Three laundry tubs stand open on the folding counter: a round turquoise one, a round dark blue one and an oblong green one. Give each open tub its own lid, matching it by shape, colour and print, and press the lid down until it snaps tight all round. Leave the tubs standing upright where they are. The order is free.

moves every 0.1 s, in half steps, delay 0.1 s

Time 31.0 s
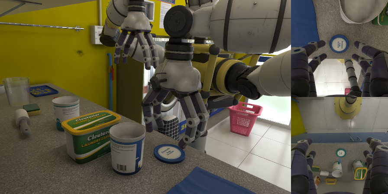C517 R489529500500600500573500431202t529383735i529616735m471616735r471384735e440498594 L525573396499600500428499569108t529567735i529434735m471433735r471567735e633490346

L502520501
L502506501
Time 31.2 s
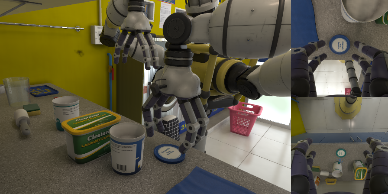C517 R489529500500600500573500431202t529383735i529616735m471616735r471384735e440498594 L526577396500600500428500569108t529567735i529434735m471433735r471567735e633491346

hold
L500500500
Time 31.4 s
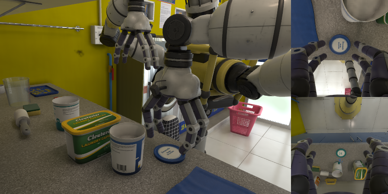C517 R489529500500600500573500431202t529383735i529616735m471616735r471384735e440498594 L526577396500600500428500569108t529567735i529434735m471433735r471567735e633491346

L500504500
L499518502
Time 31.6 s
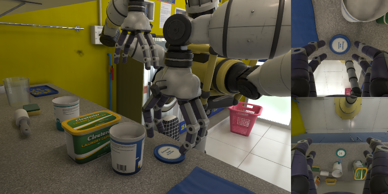C517 R489529500500600500573500431202t529383735i529616735m471616735r471384735e440498594 L526577396500600500428500569108t529567735i529434735m471433735r471567735e633491346

L496534502
L496542502e490516494
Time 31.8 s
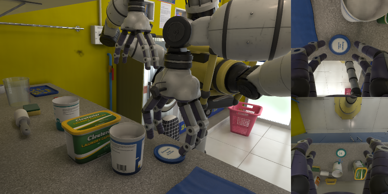C517 R489529500500600500573500431202t529383735i529616735m471616735r471384735e440498594 L526579396500600500428500569108t529567735i529434735m471433735r471567735e633492345

L497538501
L499528502
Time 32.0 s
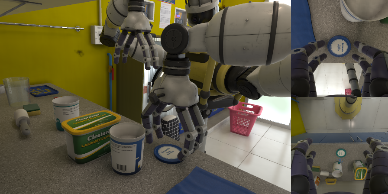C517 R489529500500600500573500431202t529383735i529616735m471616735r471384735e440498594 L525584396501600500428500569108t529567735i529434735m471433735r471567735e631493345

L499518502
hold
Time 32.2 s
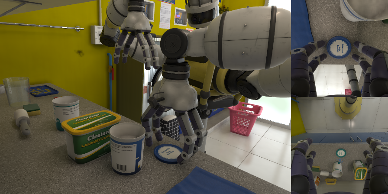C517 R489529500500600500573500431202t529383735i529616735m471616735r471384735e440498594 L525587397500600500428500569108t529567735i529434735m471433735r471567735e631494345

hold
hold
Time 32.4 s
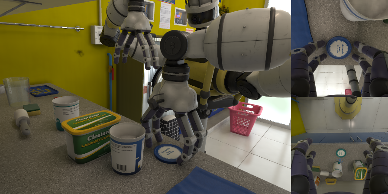C517 R489529500500600500573500431202t529383735i529616735m471616735r471384735e440498594 L525587397500600500428500569108t529567735i529434735m471433735r471567735e630494344

Lt500488500i500512500m500512500r500488500
L500500500
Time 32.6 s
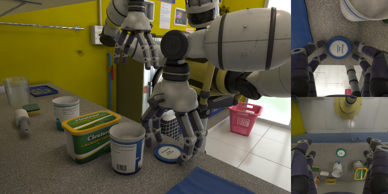C517 R489529500500600500573500431202t529383735i529616735m471616735r471384735e440498594 L525587397500600500428500569107t529566735i529434735m471434735r471566735e631494344

Lt500488500i500512500m500512500r500488500
Lt500488500i500512500m500512500r500488500
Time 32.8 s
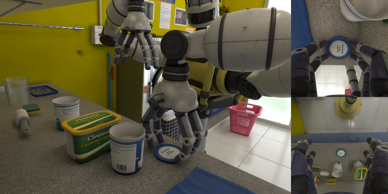C517 R489529500500600500573500431202t529383735i529616735m471616735r471384735e440498594 L525587397500600500428500569087t529556735i529444735m471443735r471557735e631494344

Lt500499500i500501500m500501500r500499500
Lt500496499i500506499m500506499r500494499
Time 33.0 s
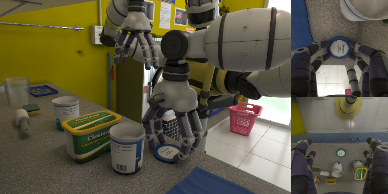C517 R489529500500600500573500431202t529383735i529616735m471616735r471384735e440498594 L525587397500600500428500569075t529549735i529449735m471449735r471552735e631494344

Lt500495499i500510498m500510498r500489498
Lt500491499i500513498m500513498r500486498
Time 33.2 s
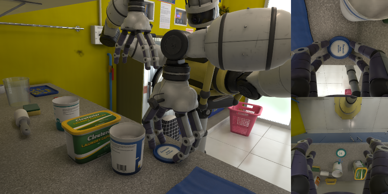C517 R489529500500600500573500431202t529383735i529616735m471616735r471384735e440498594 L525587397500600500428500569075t529549734i529449735m471449735r471552735e631494344

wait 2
Lr500486497
hold
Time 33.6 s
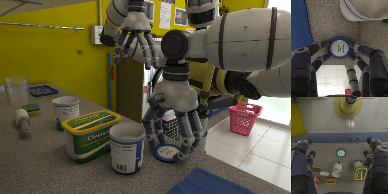C517 R489529500500600500573500431202t529383735i529616735m471616735r471384735e440498594 L525587397500600500428500569073t530548735i529449735m471449735r471552735e631494344

hold
L500500500
L500494500
L502482501
L502468501
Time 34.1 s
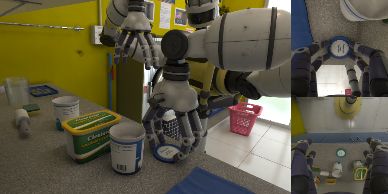C517 R489529500500600500573500431202t529383735i529616735m471616735r471384735e440498594 L525587397500600500428500569073t530548735i529449735m471449735r471552735e631494344

L499450497
L496436495
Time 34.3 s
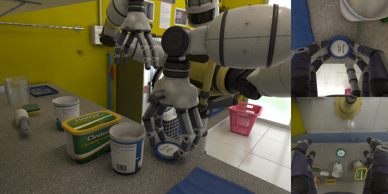C517 R489529500500600500573500431202t529383735i529616735m471616735r471384735e440498594 L525584397500600500428500569073t530548735i529449735m471449735r471552735e632493345

L490418494502500501500e498476511
L486408492e497476510
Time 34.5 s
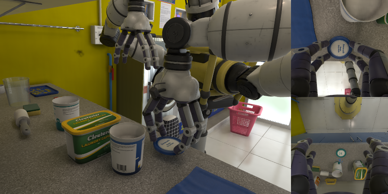C517 R489529500500600500573500431202t529383735i529616735m471616735r471384735e440498594 L525577396499600500428499569073t530548735i529449735m471449735r471552735e632491346

L476406486502500501500
L465408481503500502500
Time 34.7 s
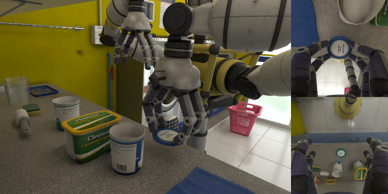C517 R489529500500600500573500431202t529383735i529616735m471616735r471384735e440498594 L524568396499600501428498569073t530548735i529449735m471449735r471552735e633489347

L449420472503500502500
L434430463503500502500
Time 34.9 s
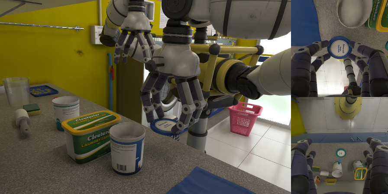C517 R489529500500600500573500431202t529383735i529616735m471616735r471384735e440498594 L521559394498600502428497569073t530548735i529449735m471449735r471552735e632486348

L426452456502500504500e451476513
L421470453e448484509
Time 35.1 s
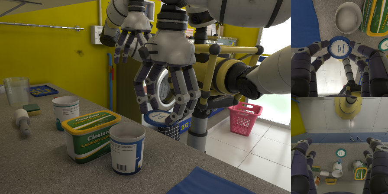C517 R489529500500600500573500431202t529383735i529616735m471616735r471384735e440498594 L514551390497600504428495569073t530548735i529449735m471449735r471552735e628482350

L424490452500500504500
L428498457500500504500
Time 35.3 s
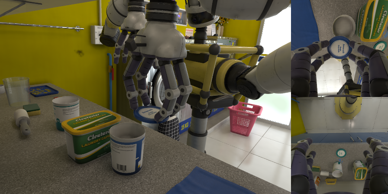C517 R489529500500600500573500431202t529383735i529616735m471616735r471384735e440498594 L506547386496600506428493569073t530548735i529449735m471449735r471552735e623480351

L440508464
L453514470497498505500
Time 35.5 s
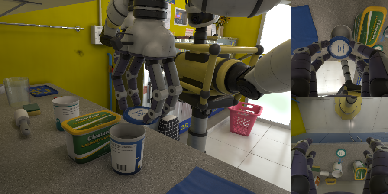C517 R489529500500600500573500431202t529383735i529616735m471616735r471384735e440498594 L499547381496600507428492569073t530548735i529449735m471449735r471552735e617479352

L470520480
L482522487
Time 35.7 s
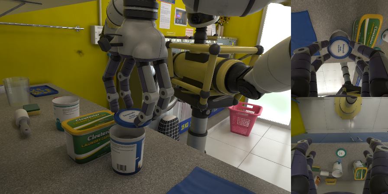C517 R489529500500600500573500431202t529383735i529616735m471616735r471384735e440498594 L494548378496600507428492569073t530548735i529449735m471449735r471552735e613478353

L492516493498500503500
hold
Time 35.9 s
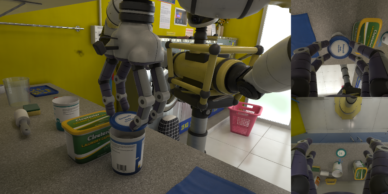C517 R489529500500600500573500431202t529383735i529616735m471616735r471384735e440498594 L492550377495600507428492569073t530548735i529449735m471449735r471552735e612479353

hold
hold
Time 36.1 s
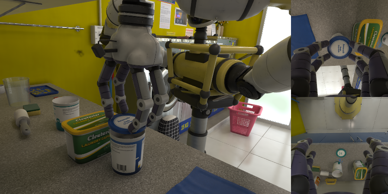C517 R489529500500600500573500431202t529383735i529616735m471616735r471384735e440498594 L491551377494600506428492569073t530548735i529449735m471449735r471552735e612479352

hold
L500510500e501512494
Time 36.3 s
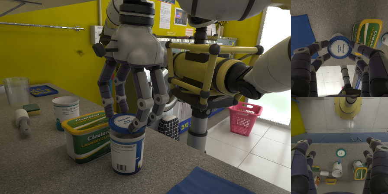C517 R489529500500600500573500431202t529383735i529616735m471616735r471384735e440498594 L491551377494600506428491569073t530548735i529449735m471449735r471552735e612479352

L501520498
L501524498
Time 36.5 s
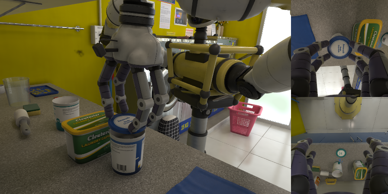C517 R489529500500600500573500431202t529383735i529616735m471616735r471384735e440498594 L491551377494600506428491569073t530548735i529449735m471449735r471552735e612480352

L498520499
L499512502
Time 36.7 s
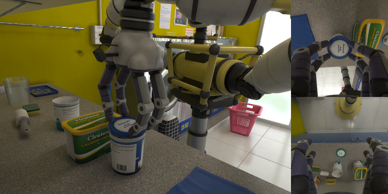C517 R489529500500600500573500431202t529383735i529616735m471616735r471384735e440498594 L491554376494600506428491569073t530548735i529449735m471449735r471552735e612481351

L500510500
L499506502
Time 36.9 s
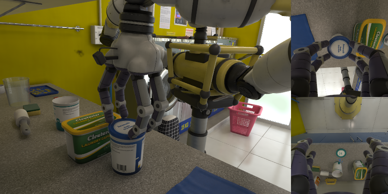C517 R489529500500600500573500431202t529383735i529616735m471616735r471384735e440498594 L491555377494600506428491569073t530548735i529449735m471449735r471552735e612481351

L497502505498500499500
L496504507496500495500
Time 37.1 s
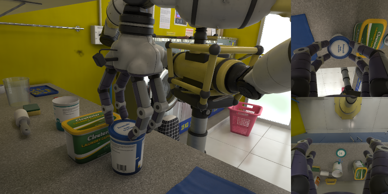C517 R489529500500600500573500431202t529383735i529616735m471616735r471384735e440498594 L491556376494600506428491569073t530548735i529449735m471449735r471552735e612482351

L495508504494500494500
L496512502493500491500
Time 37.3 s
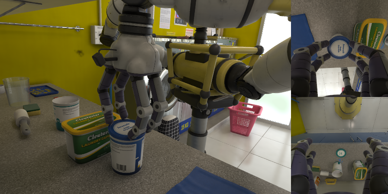C517 R489529500500600500573500431202t529383735i529616735m471616735r471384735e440498594 L491556377495600505428493569073t530548735i529449735m471449735r471552735e611480352

L497514501494500494500
L497518501496500495500
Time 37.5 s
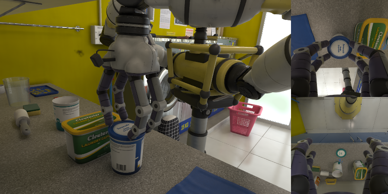C517 R489529500500600500573500431202t529383735i529616735m471616735r471384735e440498594 L491557377498600502428497569074t530548735i529449735m471450735r471552735e608479353

L501522498
L499524497
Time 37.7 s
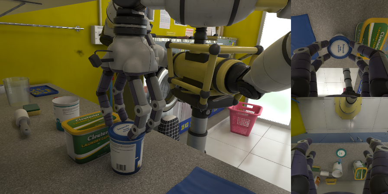C517 R489529501500600500573500431202t529383735i529616735m471616735r471384735e440498594 L491557377500600500428500569074t530548735i529449735m471449735r471552735e607478354

L499526497
hold
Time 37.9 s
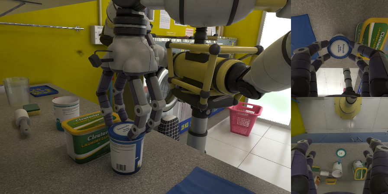C517 R489529501500600500573500431202t529383735i529616735m471616735r471384735e440498594 L491557377500600500428500569074t530548735i529449735m471450735r471552735e606478354

hold
R489508487t500512500i500488500m500488500r500512500e503486506 L500516496t500495499i500511498m500511498r500489498
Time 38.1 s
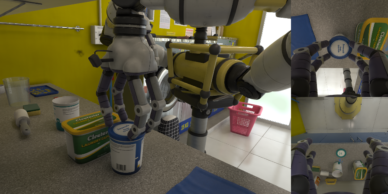C517 R489529501500600500573500431202t529383735i529616735m471616735r471384735e440498594 L491557377500600500428500569074t530548734i529449735m471449735r471551735e606477354

R479518473e508470514 L502506497t500501499i500504499m500503499r500496499
R468538460500504500500t500510499i500489499m500489499r500511499e515452523 L501500498t500508500i500496500m500495500r500504500
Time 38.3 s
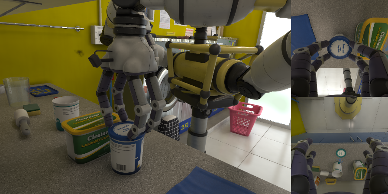C517 R488530500500600500573500431201t529387735i529613735m471613735r471387735e441497595 L491557377500600500428500569074t530548734i529449735m471449735r471552735e606477354

R463556453500508500500t500506499i500490499m500490499r500510499e519442527 L499492497t500510500i500493500m500492500r500506500
R457566447497510501500t500505500i500489500m500489500r500511500e519446518 L499484497t500510501i500491500m500491500r500507500
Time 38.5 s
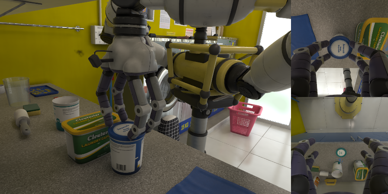C517 R485533496500600501572501431182t529396735i529604735m471604735r471396735e442492596 L491557377500600500428500569075t530550734i529449734m471450734r471552734e607478354

R451572441495510501500t500506500i500488500m500488500r500512500e509480501 L500476500
R449576437495512501500t500508500i500488500m500488500r500512500e497518482 L506466501t500514500i500486500m500486500r500514500
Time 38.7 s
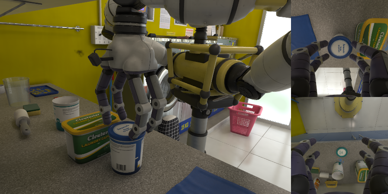C517 R481540491500600503570502428171t529400734i529596734m471596734r471404734e445487597 L491556377500600500428500569089t530558734i529443735m471443734r471557735e607477354

R444582434495512501500t500508500i500488500m500488500r500512500e491538472 L516452500t500519500i500481500m500481500r500519500
R446580433495512501500t500508500i500488500m500488500r500512500e492540467 L536444498
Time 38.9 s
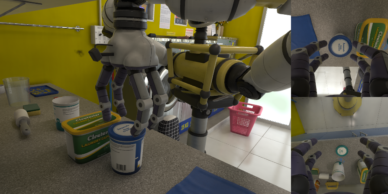C517 R476548484501600503567501426159t529404734i529589734m471589734r471411734e445488594 L491553377500600500428500569099t530563735i529438735m471439734r471561735e607476355

R449578437495512501500t500508500i500488500m500488500r500512500 L559442498m500491500
R452572439495510504500t500509500i500488500m500488500r500512500 L578454497r500503500e565508488
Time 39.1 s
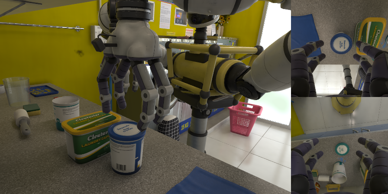C517 R470556478502600502564501423146t529410734i529581734m471581734r471419734e444492590 L494547377500600500428500569126t530576735i529425735m471425735r471575735e610475355

R454566445495508504500t500510500i500489500m500489500r500511500 L590468497e575520484
R461558449495506504500t500510500i500495500m500495500r500505500 L594480498e574528481
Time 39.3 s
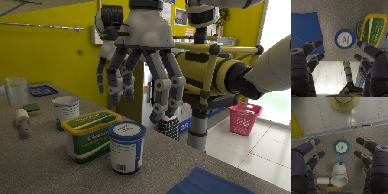C517 R465564472502600502561500421133t529415734i529574734m471574734r471426734e444497585 L502541377499600500428499569129t530578735i529423735m471423735r471577735e617475354

R469548458495506504500t500510500i500496500m500496500r500503500 L585488497
R476540470t500510500i500498500m500498500 L574494497
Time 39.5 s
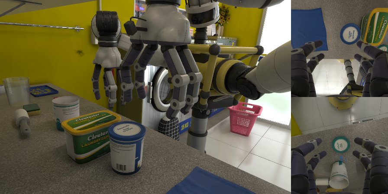C517 R461570466502600502559500419121t529422734i529568734m471568734r471432734e444500581 L512539376498600500428499569129t530578735i529423735m471422735r471577735e626479352

R484534479t500501500i500493500m500493500r500507500 L565496497
R493520489t500509500i500481499m500481499r500519499 L550498497
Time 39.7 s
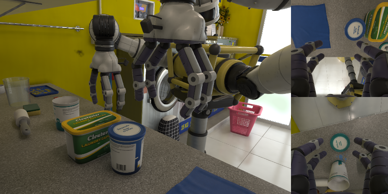C517 R458574463501600501558500418113t529429734i529567734m471567734r471432734e444503579 L519538376498600500428499569129t530578735i529423735m471422735r471577735e633482350

Rt500504500i500496500m500496500r500504500 L538498499
R500500500t500503500i500507500m500507500r500494500 L521502501
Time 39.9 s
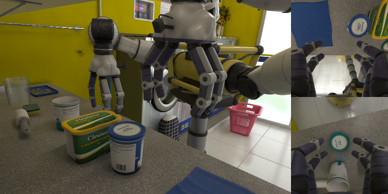C517 R457577462501600501558500418104t529430734i529560734m471560734r471440734e444504578 L525538376498600500428499569130t530578735i529423735m471422735r471577735e637484349

hold
Rr500494500
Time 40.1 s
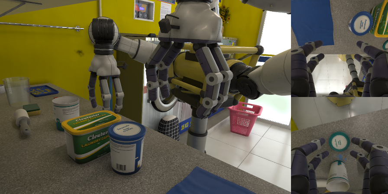C517 R457576462500600500558500418100t529434734i529560734m471560734r471439734e444504578 L528538376498600500428499569130t530578735i529423735m471422735r471577735e639485349

hold
R500502500
